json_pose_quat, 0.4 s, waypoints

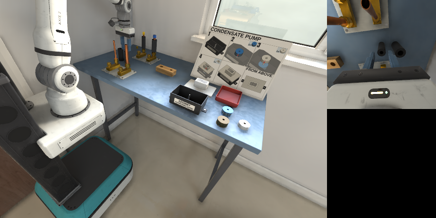R 508 64 898, -1 0 -100, 1 100 0, 39. Camera -177 -624 1222, 67 36 -64, 54 -84 9
{"arm": {"position": [0.508, 0.064, 0.898], "rotation": [0.003, -0.004, -1.000, 0.001], "gripper": 0.039}}

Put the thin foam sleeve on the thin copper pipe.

{"arm": {"position": [0.507, 0.067, 0.860], "rotation": [-0.002, -0.002, -1.000, 0.000]}}
